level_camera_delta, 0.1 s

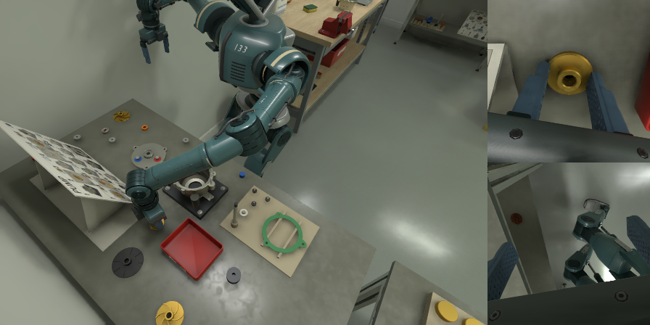R -352 597 1094, 0 100 0, 51 0 86, 110. L -234 756 365, 0 100 1, 64 0 -77, 38. Base. Camera 777, 5 77 63, 100 -6 0

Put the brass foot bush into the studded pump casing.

L500500500500500500463 B500500500
